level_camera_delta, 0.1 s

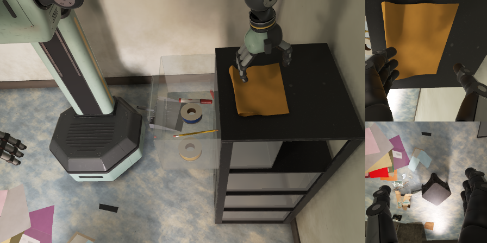R -561 622 354, 0 100 0, 100 0 -2, 126, tips 0 -75 145, 23 74 147, 0 74 147, -23 74 147. L 187 574 574, 19 98 2, 98 -19 8, 100, tips 0 60 145, 23 -58 146, 0 -58 146, -23 -58 146. Camera 1560, -6 82 57, 100 8 0

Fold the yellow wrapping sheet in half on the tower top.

R499500500500500500500 L485481501500500500516t500509500i500492501m500490500r500491500
